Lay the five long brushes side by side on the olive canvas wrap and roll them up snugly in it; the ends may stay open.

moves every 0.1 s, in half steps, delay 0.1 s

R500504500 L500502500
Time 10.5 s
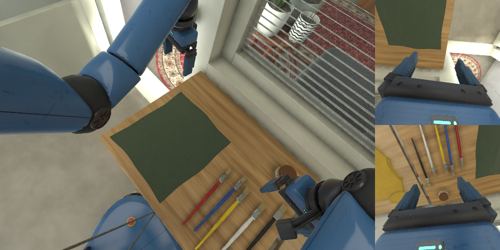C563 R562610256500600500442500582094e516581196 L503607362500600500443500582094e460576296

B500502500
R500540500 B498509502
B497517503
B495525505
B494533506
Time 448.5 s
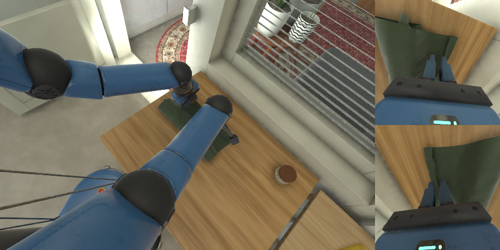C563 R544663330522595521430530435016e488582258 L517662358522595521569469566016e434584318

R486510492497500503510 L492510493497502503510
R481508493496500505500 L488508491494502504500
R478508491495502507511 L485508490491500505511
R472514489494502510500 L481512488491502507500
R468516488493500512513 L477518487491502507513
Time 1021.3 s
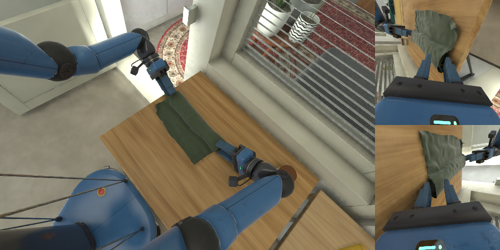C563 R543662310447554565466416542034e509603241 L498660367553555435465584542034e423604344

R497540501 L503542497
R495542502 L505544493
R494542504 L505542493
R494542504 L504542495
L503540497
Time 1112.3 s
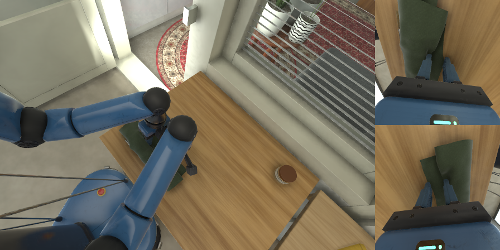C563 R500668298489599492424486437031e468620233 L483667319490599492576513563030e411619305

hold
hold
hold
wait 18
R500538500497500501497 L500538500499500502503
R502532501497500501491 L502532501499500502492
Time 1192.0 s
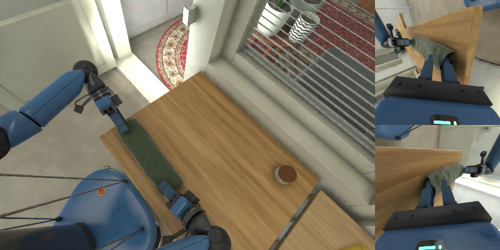C563 R494661276446554565446419522024e451622214 L458660326553554435491580559024e388622295

hold
hold
hold
R502540501500500500494 L500542500500500500494
R504542501 L499544502500500500488
R504544500500500500493 L500544504
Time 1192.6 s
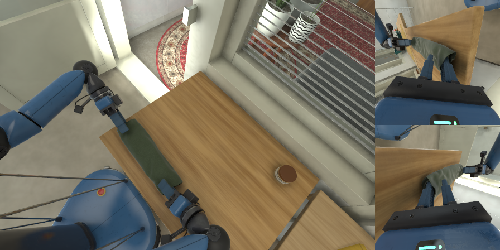C563 R494660276446554565446419522024e451621214 L459660325553554435491580559024e387622294

R503544499500500500504 L500544504500500500484
R503544499500500500494 L499544504
R503544499 L499544504500500500495
R503542499500500500494 L499544504
R503542499 L499544504
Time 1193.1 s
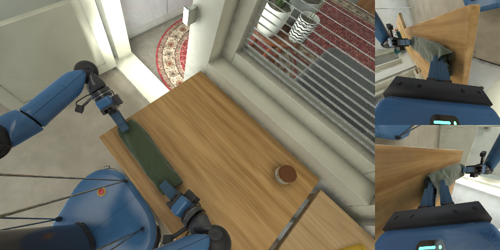C563 R495662276446554565446419522014e452622214 L458661326553554435491580559002e388622295

R503542499500500500497
L500540500
R500540500500500500497
hold
hold
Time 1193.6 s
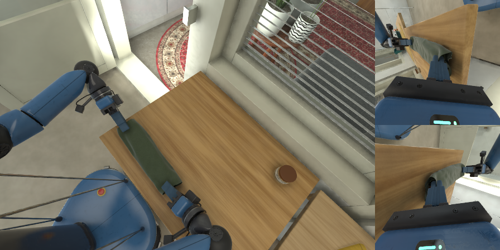C563 R495662276446554565446419522002e452622214 L458662327553554435491580559002e388622296

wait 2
R502536501499502502504 L499536502499498504500
R504532501496504505500 L501532503496496505500
R504532500495504507500 L501530503496496505500
R504532501495504507500 L501530503495496507500
R504532501495506507500 L501532503495494507500
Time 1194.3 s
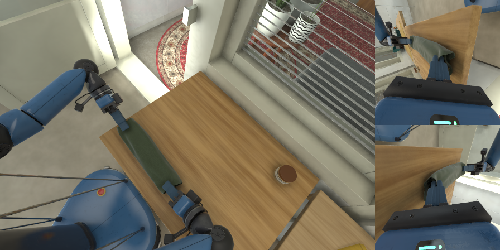C563 R496661276446553565450418526002e453622215 L458660327553554435487581557002e388622296

R506532502494506504500 L499532502495494507500
R505532504496504505500 L499532502496494505500
R503534503496504505500 L501532503496496505500
R504534501496504505500 L501534503495496507500
R506534502496504505500 L501532503495494507500
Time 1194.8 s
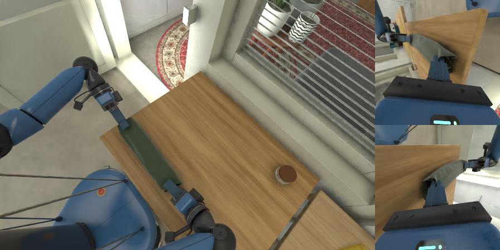C563 R497659277447554565455417532002e454622215 L459658328553554435479583552002e388622296

R505534504496504505500 L501532503495494507500
R503532503496504505500 L501532503493496506500
R504532501497504503500 L501532503494496504500
R504534501497504503500 L502534505496494505500
R502536501
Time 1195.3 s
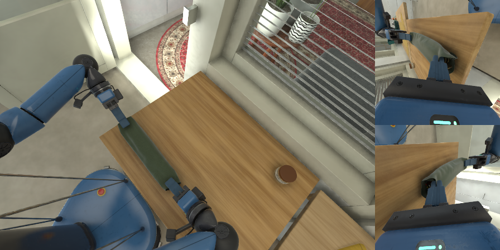C563 R498657278447554565459416536002e455622215 L459656328553554435472584547002e389622297

hold
hold
hold
R500536500499502502500 L500538500499498502500
R500534500499502504500 L500536500499498504500
R502534501497502503500 L501534503497498503500
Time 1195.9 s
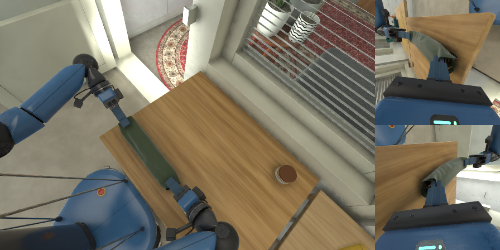C563 R498656278447554565461416537002e455622215 L460656328553554435470584545002e389622297

R504534501497502503500 L501532503497498503500
R504532501497504503500 L501530503497496503500
R504528501499504504500 L501528503499496504500
R504526501499502504500 L500526504499498504500
R504524500497502503500 L502524505497498503500
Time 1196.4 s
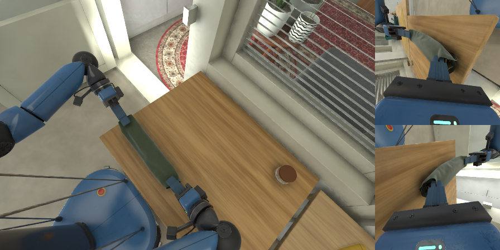C563 R499654279446553565465415540002e455622215 L460654329553554435466584543002e389622297

R506522502497504503500 L505524504497496503500
R507522503497504503500 L505522504499496504500
R507520503497502503500 L504520506499498504500
R509518506497502503500 L506520507497498503500
R510518508 L508520507497496503500
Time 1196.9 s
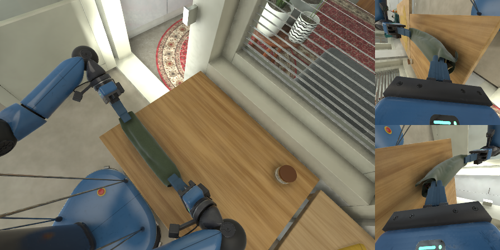C563 R500649280446554565468416544002e456622216 L462649330553554435463584540002e390622298

R512520509499504504500 L508520507497496503500
R512520509499504504500 L508520507497498503500
R512520509497502503500 L507522509497498503500
R512522509497502503500 L509524510499496504500
R512526509497504503500 L509524510499496504500
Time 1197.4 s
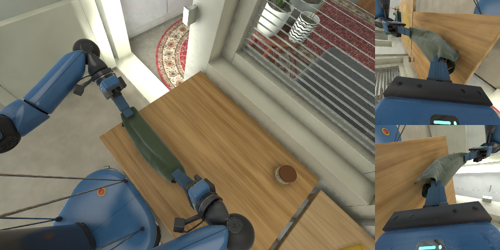C563 R503644283446554565472416546002e460622217 L464644332553554435459584536002e391622301

R512528507497504503500 L509526510497498503500
R510528506 L510528508497498503500
R509530506499502504500 L508530507499496504500
R509532504497504503500 L506532507499496504500
R507534503497504503500 L504534506497496503500
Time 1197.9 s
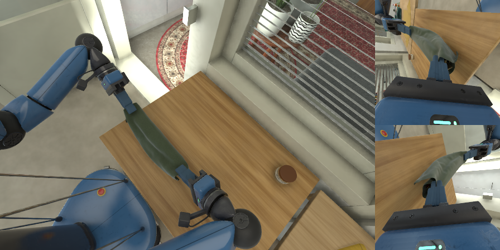C563 R506641285446553565476416549002e463622218 L467641334553554435456583533002e393622304

R506534502497504503500 L502534505497498503500
R504534501497504503500 L502534505499498504500
L502536505499498504500
R503538499499502502500
R503538499 L499538502
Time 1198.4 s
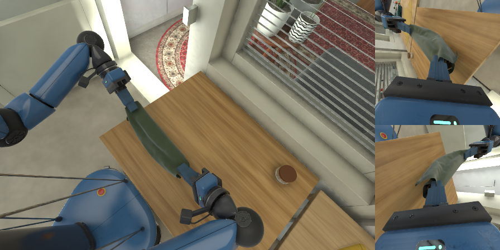C563 R506640286447554565479417551002e464622219 L468640335553554435453583530002e394622305

L497538501500498500500
hold
hold
hold
hold
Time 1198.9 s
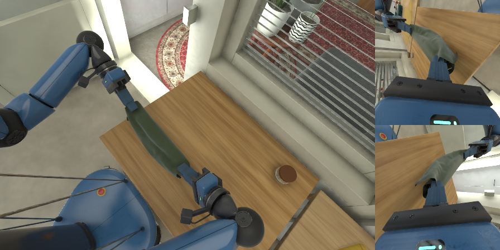C563 R506640286447553565480417552002e464622219 L468640335553554435453583530002e394622305

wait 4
R503540499 L501540503
R504540501
R506538502 L503538503
R506538502 L503538503
R506540502 L505538504
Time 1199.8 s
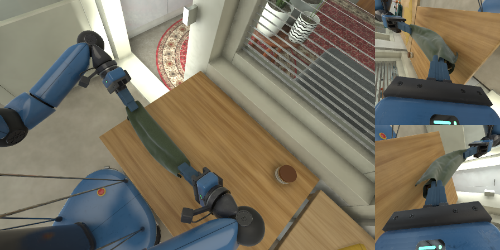C563 R507640286447554565480417552002e465622219 L468640335553554435453583530002e394622306

R507540503 L505538504
R507540505 L504538506
R509538506 L505540509
R510538506 L507540509
R510538506 L509538510
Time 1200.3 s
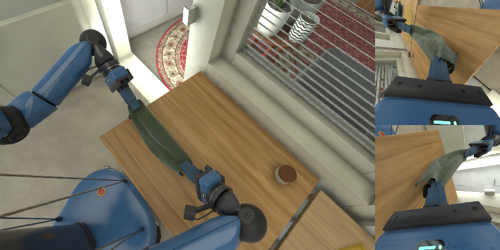C563 R509640288447554566480417552002e467622220 L470640337553554435452583530002e395622307

R511540504 L509538510
R512540507 L512540509
R515538510 L513538511
R517538511 L514538514
R519540512 L516540515
